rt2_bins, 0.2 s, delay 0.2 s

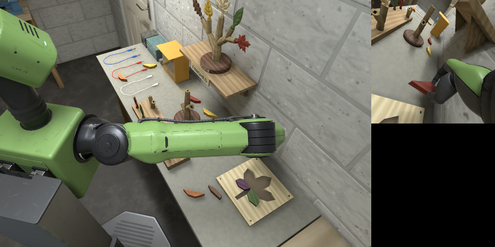R 423 -556 127, 6 -12 -99, 88 48 0, 13, tips 15 26 124, 16 65 125, 7 45 63, -10 43 56. Base. Camera -231 -404 986, 63 13 -77, 20 -98 0

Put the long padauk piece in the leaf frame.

0 106 109 121 124 126 135 255 128 128 128 128 128 128 128 128 128 128 128 128 128 128 128
